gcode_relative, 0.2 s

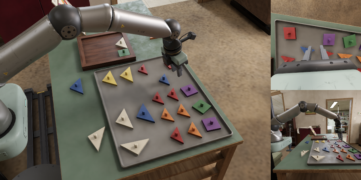R 769 47 87, 22 6 -97, 24 -97 0, 28. Base. Camera 395 -687 800, 18 68 -71, 95 -29 -5

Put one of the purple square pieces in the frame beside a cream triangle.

G91 G1 X16.5 Y-26.0 Z-7.5 A-0.4 B-0.2 C0.9 S28.0
